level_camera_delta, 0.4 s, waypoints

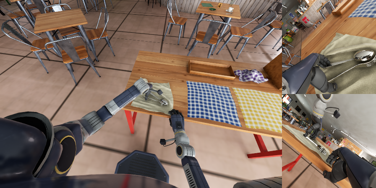R 198 662 287, 0 77 64, 0 -64 77, 28, tips 15 25 125, 21 69 125, 4 69 125, -13 69 121, -28 71 110. L 52 641 451, -1 100 -3, -34 -3 -94, 67, tips 15 -6 124, 21 -89 126, 4 -88 125, -13 -90 122, -27 -86 110. Base. Head 12 54. Camera 661, 0 81 58, 100 0 0

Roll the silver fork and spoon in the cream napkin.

R500505499498500500497t500500500i500499500m500495499r500500500l500500500 L496501487500500500486t500494500i500511500m500508500r500512500l499506499 B500500500 E499500
